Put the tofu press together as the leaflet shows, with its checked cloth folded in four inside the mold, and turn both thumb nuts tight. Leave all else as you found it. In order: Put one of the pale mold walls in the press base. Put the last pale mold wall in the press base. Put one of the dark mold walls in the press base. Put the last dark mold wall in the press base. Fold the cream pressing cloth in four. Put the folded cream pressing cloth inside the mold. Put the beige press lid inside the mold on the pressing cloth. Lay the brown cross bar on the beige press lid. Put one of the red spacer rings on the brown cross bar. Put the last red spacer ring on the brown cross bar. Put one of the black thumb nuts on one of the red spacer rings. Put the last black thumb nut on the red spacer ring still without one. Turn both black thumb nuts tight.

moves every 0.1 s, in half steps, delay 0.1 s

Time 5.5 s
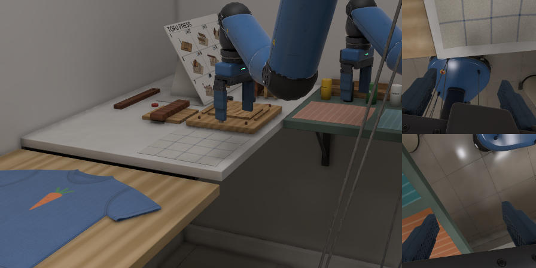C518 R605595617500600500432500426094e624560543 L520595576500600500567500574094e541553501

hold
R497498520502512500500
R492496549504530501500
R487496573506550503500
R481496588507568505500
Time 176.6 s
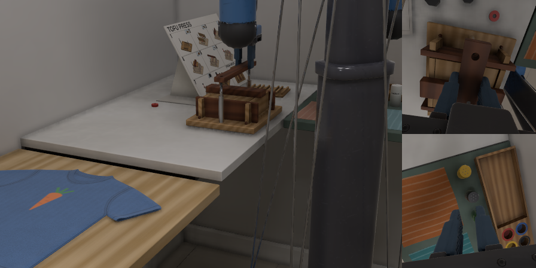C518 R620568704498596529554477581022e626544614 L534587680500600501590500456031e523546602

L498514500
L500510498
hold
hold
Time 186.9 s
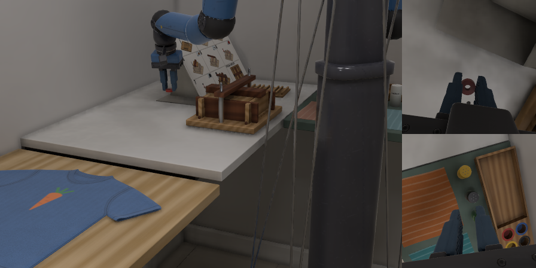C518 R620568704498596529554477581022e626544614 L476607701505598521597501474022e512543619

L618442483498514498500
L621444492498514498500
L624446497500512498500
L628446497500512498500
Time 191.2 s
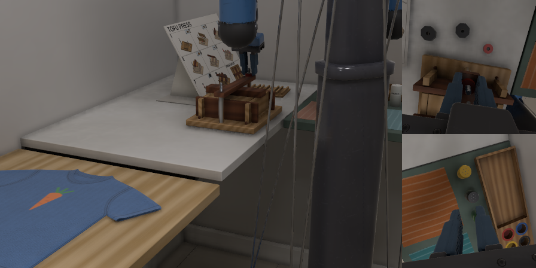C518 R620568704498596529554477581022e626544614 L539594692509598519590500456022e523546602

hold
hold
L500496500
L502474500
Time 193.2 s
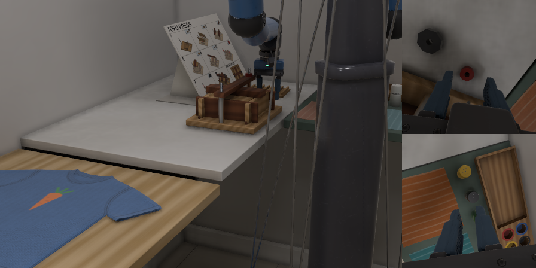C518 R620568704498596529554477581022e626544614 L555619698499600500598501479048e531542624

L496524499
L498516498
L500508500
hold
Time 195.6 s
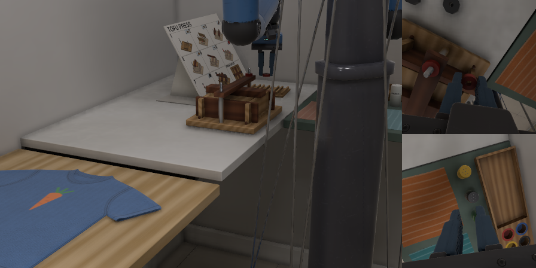C518 R620568704498596529554477581022e626544614 L551592682500600501599500485023e526545609

L427446398498484500500
L413462396498484502500
L406476399498484502500
L407488405498484502500
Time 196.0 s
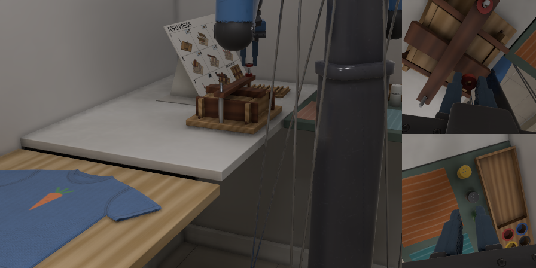C518 R620568704498596529554477581022e626544614 L533581660501600501600499497023e520545587

L415502410500486502500
L425516420500490502500
L448528444
L473536468
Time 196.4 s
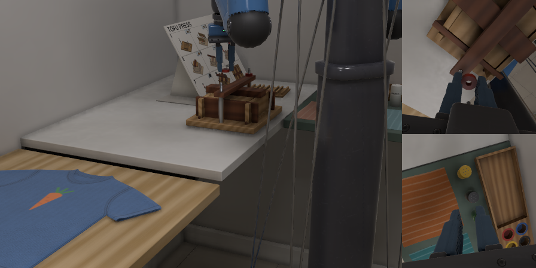C518 R620568704498596529554477581022e626544614 L516582642501600501600499506023e527539566

L488528486
L496514497500498502500
L500508500
L500504498500500500500
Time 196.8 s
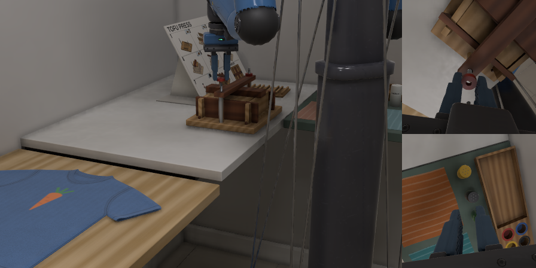C518 R620568704498596529554477581022e626544614 L514587640500600500600500507023e531537562

hold
L500500500
hold
hold
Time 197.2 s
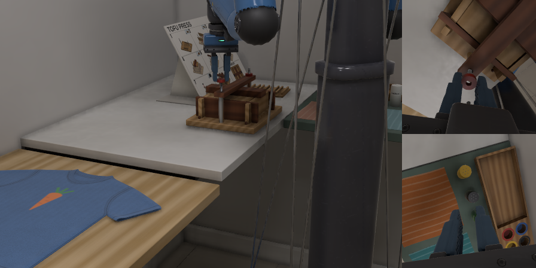C518 R620568704498596529554477581022e626544614 L514588639500600500600500507023e531537562

L502502502
L501504504
L502508502
L502512500
L500512500
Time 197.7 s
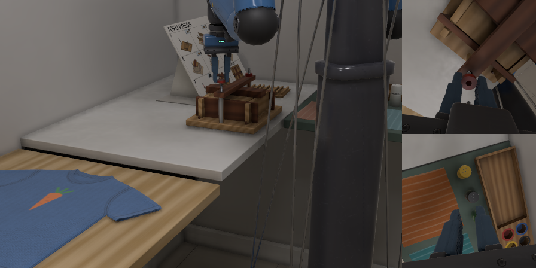C518 R620568704498596529554477581022e626544614 L514588640500600500600500507023e531537562

hold
hold
hold
L502502498
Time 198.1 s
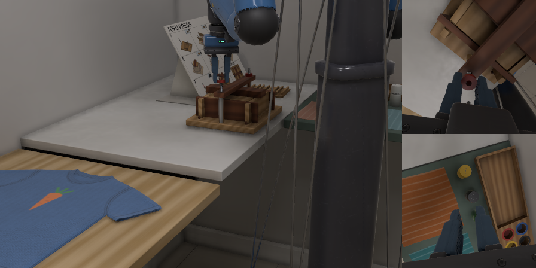C518 R620568704498596529554477581022e626544614 L514588640499600501600500507023e531538562

L503492496
hold
L500494500
L500498500
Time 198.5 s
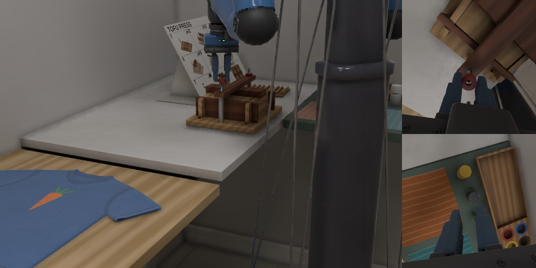C518 R620568704498596529554477581022e626544614 L514588640500600500600500507023e531537562

hold
hold
L500500498
L499502496
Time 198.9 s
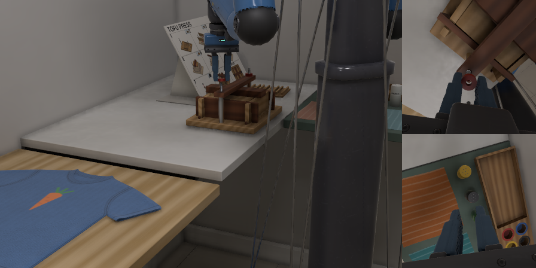C518 R620568704498596529554477581022e626544614 L514587640500600500600500507023e531537562

L498508498
L500512498
L502510500
hold
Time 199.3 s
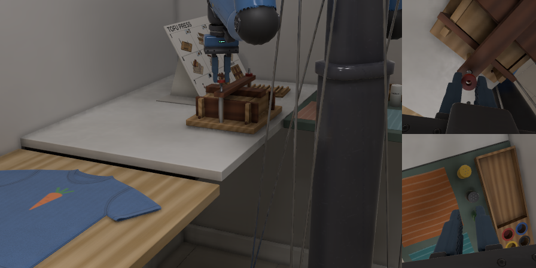C518 R620568704498596529554477581022e626544614 L514589640500600501600500507023e531537561

hold
hold
L500510498
L500520498
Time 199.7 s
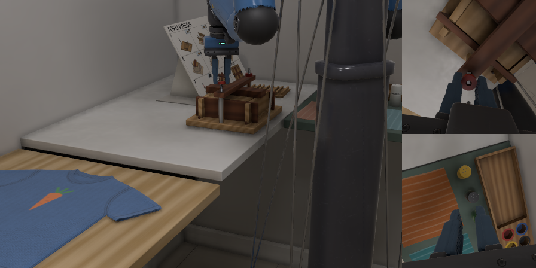C518 R620568704498596529554477581022e626544614 L514590640500600500600500507023e531537561

L500522498
L500520498
L500512498
hold
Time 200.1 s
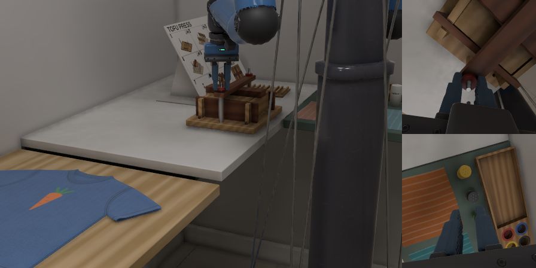C518 R620568704498596529554477581022e626544614 L514594640500600501600500507023e531537561

hold
L500502498500500500515
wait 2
L500502498498500500500
hold
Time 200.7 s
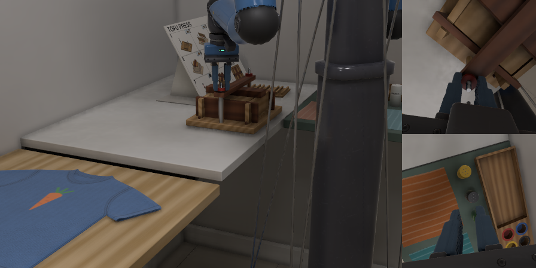C518 R620568704498596529554477581022e626544614 L514594640500600501600500507027e531537561

hold
L500484502
L499460504
L503452519500502500520
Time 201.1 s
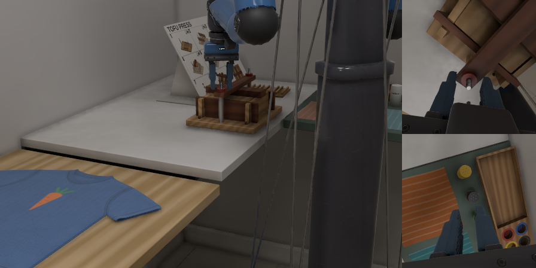C518 R620568704498596529554477581022e626544614 L514592640500600500600500507038e531537561

L506462543500506500500
L507478576500516500500
L510494609500526500500
L511508627498534500500
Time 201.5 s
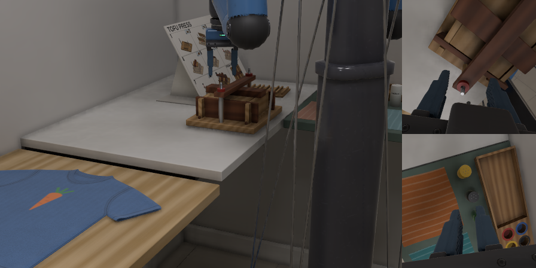C518 R620568704498596529554476581022e626544614 L515585652500600501600500498058e527541571

L512518633498540500500
L514524632500544498500
L515530630502546498500
L513538627502546500500
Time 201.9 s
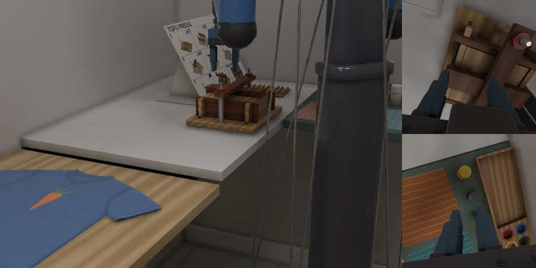C518 R620568704498596529554477581022e626544614 L519590682500600499594500467058e523546600

L514548623502544500500
L513564613502540500500
L511578601502532500500
L507576576502522498500
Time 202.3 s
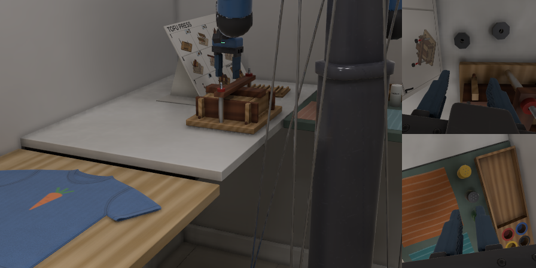C518 R620568704498596529554476581022e626544614 L522602708500600499579500439058e522542626

L503566547502512498500
L501546520
L501520504
hold
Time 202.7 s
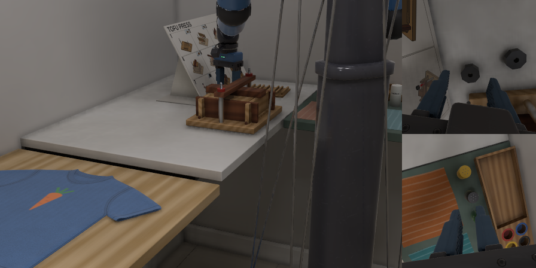C518 R620568704498596529554477581022e626544614 L523614718500600499574499433058e523537640

hold
hold
hold
hold
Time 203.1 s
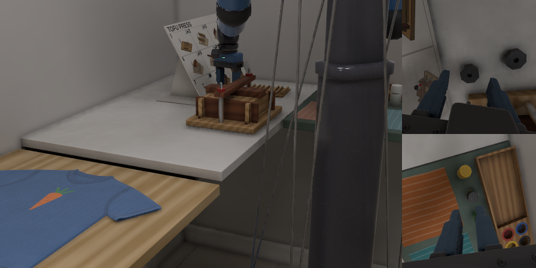C518 R620568704498596529554477581022e626544614 L523614717500600500574500433058e523537639

L500502500
hold
L500500500
hold
hold
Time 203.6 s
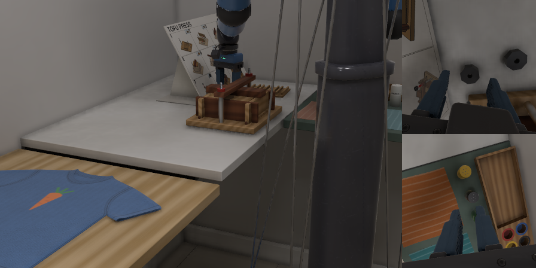C518 R620568704498596529554477581022e626544614 L523615717500600500574500433058e523537640

L498508500500480500500
L498516498500458500500
L501522496500456500500
L501524496500464500500
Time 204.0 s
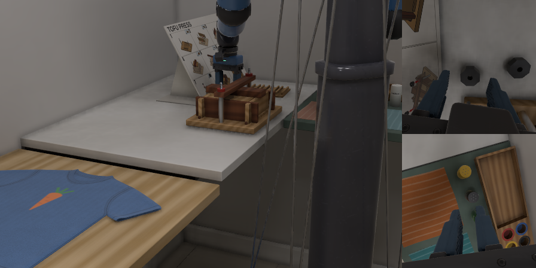C518 R620568704498596529554477581022e626544614 L523617717500600500586500449058e523537640

L500526498500478500500
L500526500
L500518500500498500500
L498510500500500500460
